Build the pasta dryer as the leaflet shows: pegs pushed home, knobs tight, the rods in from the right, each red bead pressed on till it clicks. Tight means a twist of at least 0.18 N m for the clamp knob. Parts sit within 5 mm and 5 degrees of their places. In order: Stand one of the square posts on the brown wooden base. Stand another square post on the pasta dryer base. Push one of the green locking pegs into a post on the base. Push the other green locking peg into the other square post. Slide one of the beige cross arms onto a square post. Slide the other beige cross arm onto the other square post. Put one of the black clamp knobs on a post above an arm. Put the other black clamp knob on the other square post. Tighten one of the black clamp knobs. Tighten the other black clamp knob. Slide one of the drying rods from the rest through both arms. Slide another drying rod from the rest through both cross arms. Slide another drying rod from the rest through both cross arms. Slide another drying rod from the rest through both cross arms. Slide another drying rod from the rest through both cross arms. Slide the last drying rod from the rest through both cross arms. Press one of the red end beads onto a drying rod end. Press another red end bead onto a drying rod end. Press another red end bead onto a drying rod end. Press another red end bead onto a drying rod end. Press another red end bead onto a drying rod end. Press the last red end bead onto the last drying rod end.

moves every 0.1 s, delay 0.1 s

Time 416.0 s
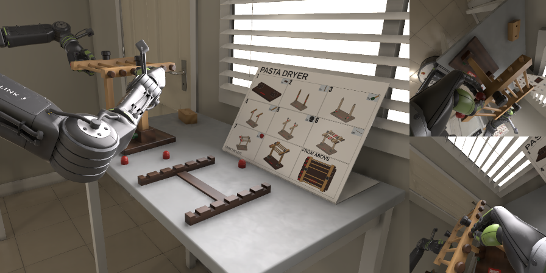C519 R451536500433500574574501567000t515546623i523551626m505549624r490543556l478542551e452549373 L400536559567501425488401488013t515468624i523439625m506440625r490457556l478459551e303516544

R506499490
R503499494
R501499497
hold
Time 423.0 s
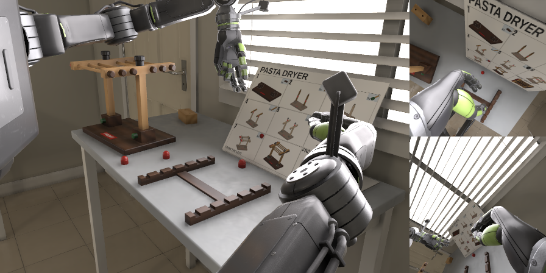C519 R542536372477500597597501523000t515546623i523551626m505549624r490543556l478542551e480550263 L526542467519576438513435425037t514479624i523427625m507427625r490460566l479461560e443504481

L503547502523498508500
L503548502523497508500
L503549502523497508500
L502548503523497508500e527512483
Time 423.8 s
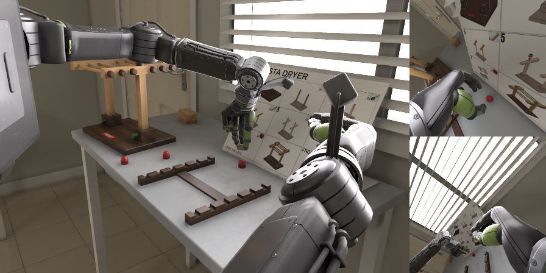C519 R543536372477500597597501523000t515546623i523551626m505549624r490543556l478542551e480550263 L528583472502600496527496404037t514479624i523427625m507427625r490460566l479461560e462515469

L499510500
L499502500502500500500
L499498499
hold
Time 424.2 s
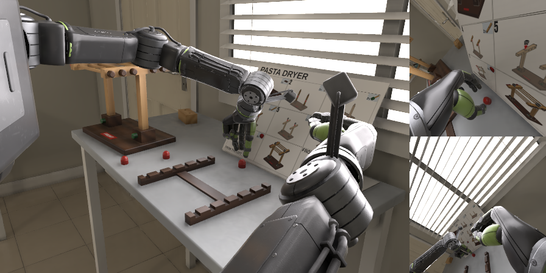C519 R542536372477500597597500523000t515546623i523551626m505549624r490543556l478542551e480550263 L528585473500600501527501404037t514479624i523427625m507427625r490460566l479461560e464517467

hold
hold
L499504498
L499510496499500500500
L499514496
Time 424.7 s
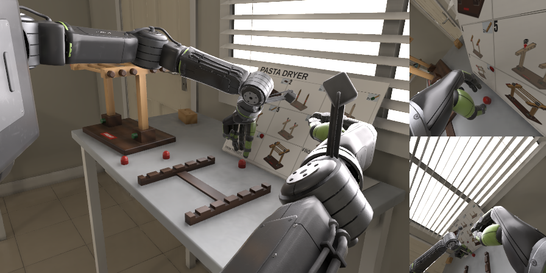C519 R543536372477500597597501523000t515546623i523551626m505549624r490543556l478542551e480550263 L528587472500600501527501404037t514479624i523427625m507427625r490460566l479461560e464518467

L499515498
L499513499
L498511499
hold
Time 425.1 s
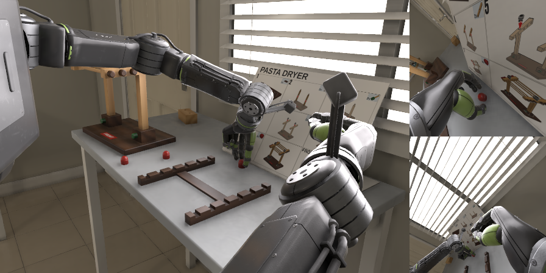C519 R543536372477500597597501523000t515546623i523551626m505549624r490543556l478542551e480550263 L528594471500600500527500404037t514479624i523427625m507427625r490460566l479461560e465521466

L499500499
hold
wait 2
Lt501488500i500511500m500511500
hold
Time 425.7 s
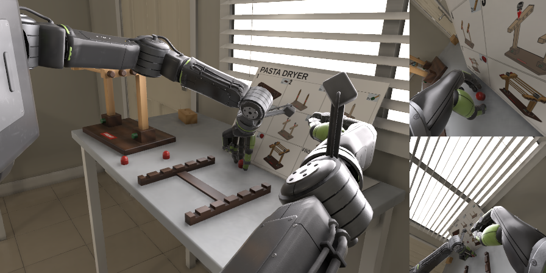C519 R543536372477500597597501523000t515546623i523551626m505549624r490543556l478542551e480550263 L528595471500600500527500404036t514479624i524428625m507428625r490460566l479461560e465521466

Lt500488500i500511500m500511500
Lt500496499i500501499m500502499
Lt501490497i499504499m499504498r500500497l500499498
Lt502483493i499507497m499507496l501500497
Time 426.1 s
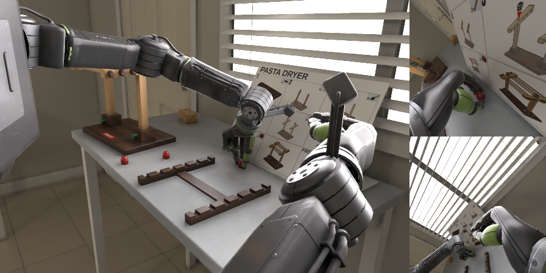C519 R543536372477500597597501523000t515546623i523551626m505549624r490543556l478542551e480550263 L528595471500600500527500404016t515469624i524437625m507438625r490460566l479461560e465521466

L499494500t502483494i499509497r500500497l501500497
L499484500i498510497m500509497r500500497l501499497
L499472500t501485495i498510497r500500497l501500497
L499462500498500499500r500500497l500500498e495481507
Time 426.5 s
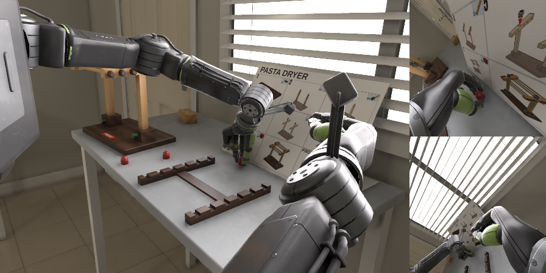C519 R543536372477500597597501523000t515546623i523551626m505549624r490543556l478542551e480550263 L528590472500600500527500404013t516466623i524438625m506438625r490460561l479460556e464519467

L498454500494501496500r500500497l500500498e488476513
L498449501490502492500
L498446503486502490500r500499498l500499498
L497445503485503489500
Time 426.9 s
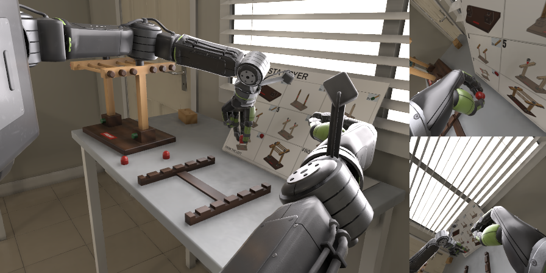C519 R543536372477500597597500523000t515546623i523551626m505549624r490543556l478542551e480550263 L528570472509599489525487404013t515466623i524438625m506439625r491460558l479460553e455509475

L498445502485503489500
L498445502485503489500r499499499l500499499
L498445502484503489500e481486509
L498445502484503488500e481487508
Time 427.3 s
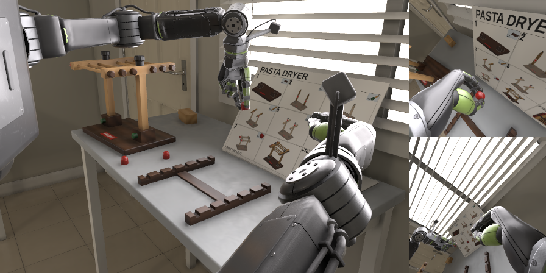C519 R542536372477500597597501523000t515546623i523551626m505549624r490543556l478542551e480550263 L528547472524591466516462409013t515466623i524438625m506439625r490458557l478459552e445503481

L498446501485503488500r500499499e487488505
L498449501486503489500
L498458501488503491500
L499469500491502494500
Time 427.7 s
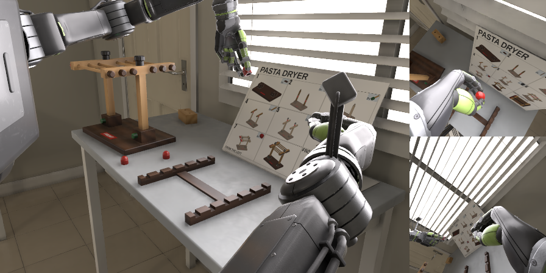C519 R542536372477500597597501523000t515546623i523551626m505549624r490543556l478542551e480550263 L528524472536576446504441419013t515466623i524438625m506439625r490458556l478459551e439499483

L499482500495501497500
L499492499
L499497499500500499500
hold
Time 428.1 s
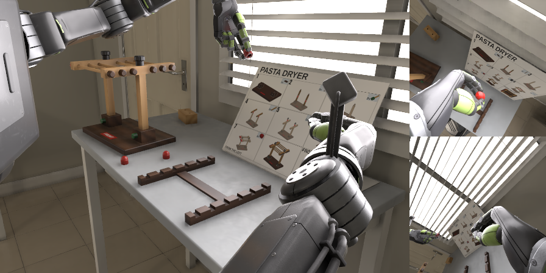C519 R543536372477500597597501523000t515546623i523551626m505549624r490543556l478542551e480550263 L528517472538571441500436423013t515466623i524438625m506439625r490458556l478459551e439498483

hold
B499502501
B496509505
B493519510
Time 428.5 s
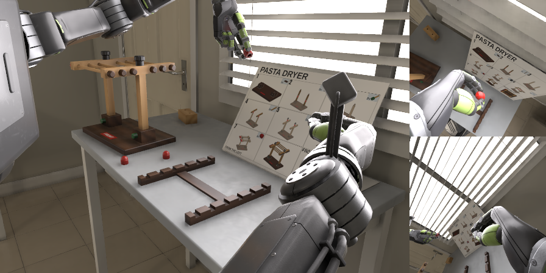C519 R542536372476499597597501524000t515546623i523551626m505549624r490543556l478542551e480550265 L527517473539571441500436423013t515466623i524438625m506439625r490458556l478459551e437499484

B489529515
B485538520
B481545524
L498499501 B479551527
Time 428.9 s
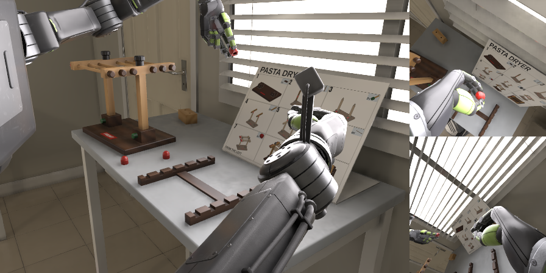C519 R534536392471499596596500529000t515546623i523551626m505549624r490543556l478542551e477550283 L514517492542571443504436423013t515466623i524438625m506439625r490458556l478459551e421499500

B477554529
B476556530
B476556531
B477555530
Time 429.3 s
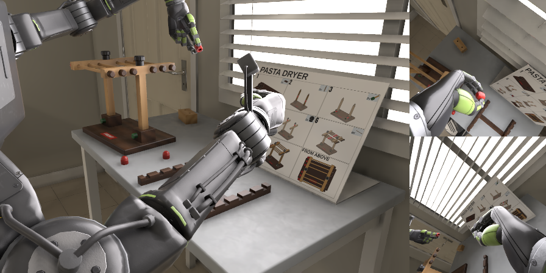C519 R516536426463500593593501537000t515546623i523551626m505549624r490543556l478542551e469550313 L488517523547571447511436424013t515466623i524438625m506439625r490458556l478459551e394498524

B479550528
B481546525
B484539521
B487531517
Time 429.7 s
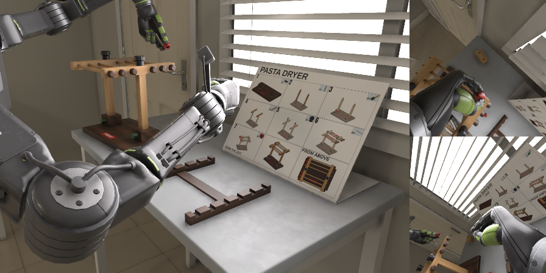C519 R498536455455500590590500545000t515546623i523551626m505549624r490543556l478542551e461551337 L461518550551571451517436425013t515466623i524438625m506439625r490458556l478459551e371498541

B491522512
B495513506
hold
hold
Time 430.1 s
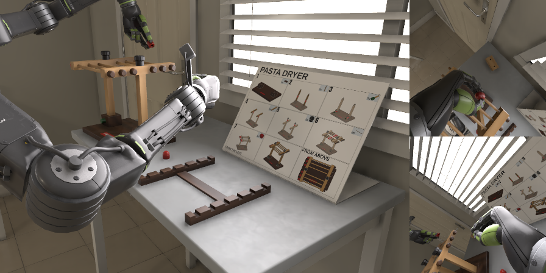C519 R490536465453500588588500547000t515546623i523551626m505549624r490543556l478542551e458551344 L451517559552571452519436426013t515466623i524438625m506439625r490458556l478459551e363498546

hold
hold
hold
Lt500485495m500508496
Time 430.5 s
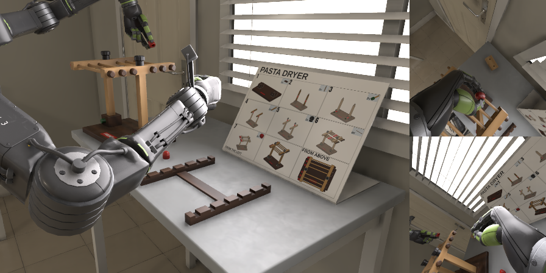C519 R491536464453499588588501547000t515546623i523551626m505549624r490543556l478542551e458550344 L452517558552571452519436426013t515466623i524438625m506439625r490458556l478459551e363498546

hold
hold
hold
R492500503500496503500 L491497502501501496500
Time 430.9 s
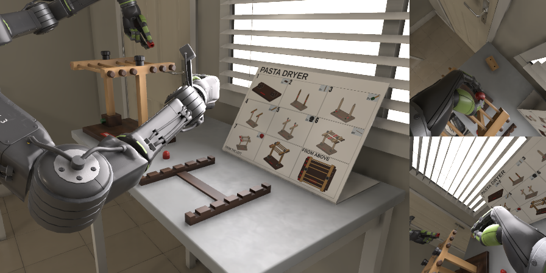C519 R491536465453500588588501547000t515546623i523551626m505549624r490543556l478542551e458550344 L452517559552571452519436426013t514467623i524438625m506439625r490458556l478459551e363498546

R483501510500492506500 L480497508501501491500
R472502521499488509500 L467497515501502486500
R466503531497486512500 L459496520501503482500
R468501539494488513500 L454500522498504480500
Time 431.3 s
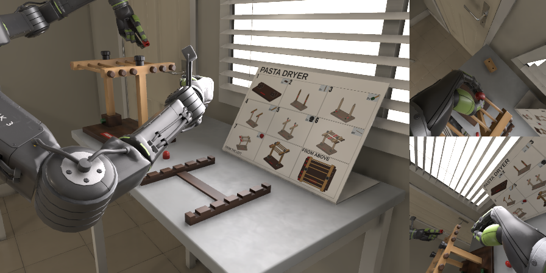C519 R482537471441495581580510559000t515546623i523551626m505549624r490543556l478542551e459552352 L442516564562563452507435424013t514467623i524439625m506439625r490458556l478459551e344504547

R474499545491491512500 L453505522495505480500
R480498548489495511500e520469541 L455512520491505483500
R484497549488498509500e519461543 L457519519487505486500
R486496548488499508500 L459526517482506488500
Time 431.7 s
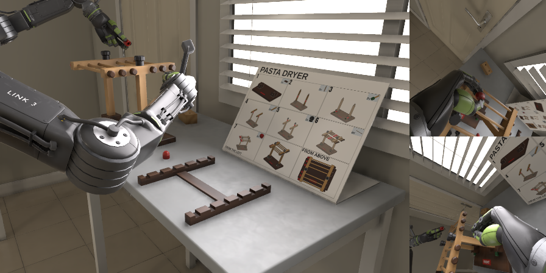C519 R471537492433494574569533565000t515546623i523551626m505549624r490543556l478542551e467541369 L423520573572538442483429432013t514467623i524439625m506439625r490458556l478459551e322509541

R487496544488500508500 L461529516480506491500
R490497534490500506500 L465530513480507492500
R493497522494500503500 L472526508482506493500t502484495
R496499509497500502500 L487516497488504496500
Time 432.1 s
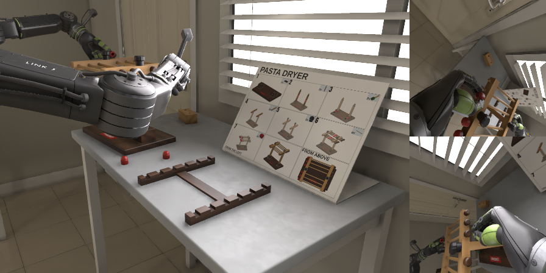C519 R466536510432499574564549559000t515546623i523551626m505549624r490543556l478542551e468531384 L407532580570509429467416457013t514467623i524439625m506439625r490458556l478459551e320510540

L501506489495502498500
R500498497 L504501489
L501499494500500500500
hold
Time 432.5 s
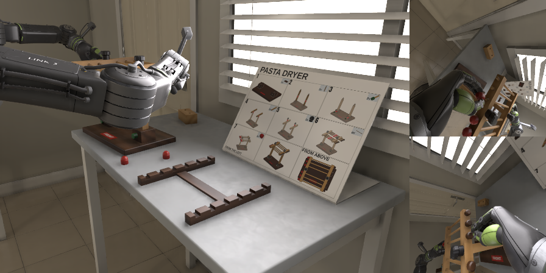C519 R465536511432499574563551558000t515546623i523551626m505549624r490543556l478542551e468530385 L406535577568502426464414465013t514467624i524439625m506439624r490458556l478459551e320510540

hold
R499499499
hold
hold
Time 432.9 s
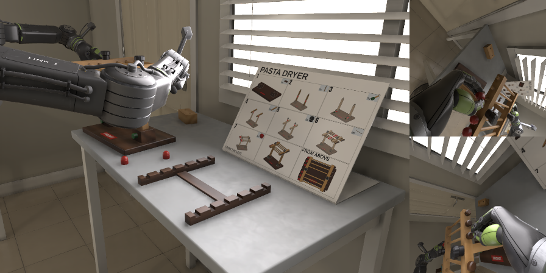C519 R465536511432500574563551558000t515546623i523551626m505549624r490543556l478542551e468530385 L406536578568501427464413465013t514467624i524439625m506439624r490458556l478459551e320510540

hold
Lt503484495
hold
R500499498
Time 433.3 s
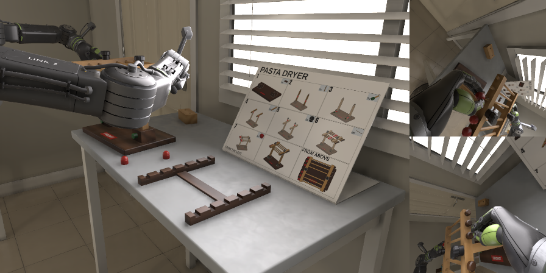C519 R465536511432499574563551558000t515546623i523551626m505549624r490543556l478542551e468530385 L406536578568502427464414465013t515467624i524439625m506439624r490458556l478459551e320510540

hold
hold
hold
R496499501 L503499495
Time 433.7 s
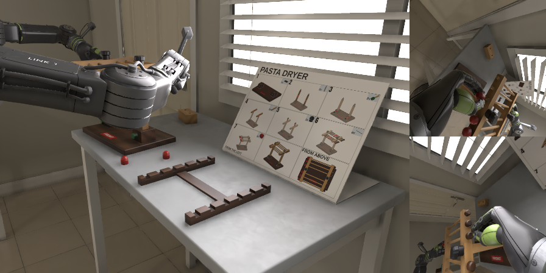C519 R466536511432499574563551558000t515546623i523551626m505549624r490543556l478542551e468530385 L406536578568502427464414465013t515467624i524439625m506439624r490458556l478459551e320510540

R494498503 L506499492
R495498502 L507499490
L506499491
R499499498 L505499492
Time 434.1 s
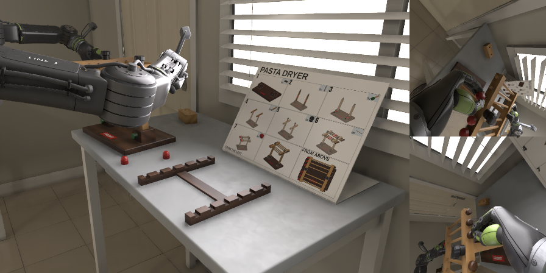C519 R464536512432499574563551558000t515546623i523551626m505549624r490543556l478542551e468530386 L409536575568501426464413465013t515467624i524439625m506439624r490458556l478459551e319510540

L504499493
L504499493
L504499494
L502498495
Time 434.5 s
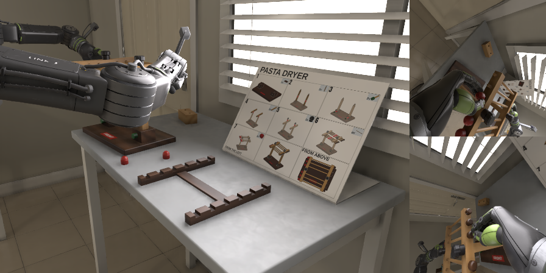C519 R464536512432499574563551558000t515546623i523551626m505549624r490543556l478542551e468530386 L411536572568501427464414465013t515467624i524439625m506439624r490458556l478459551e319509540

L500498497
hold
hold
R498498500 L500499498
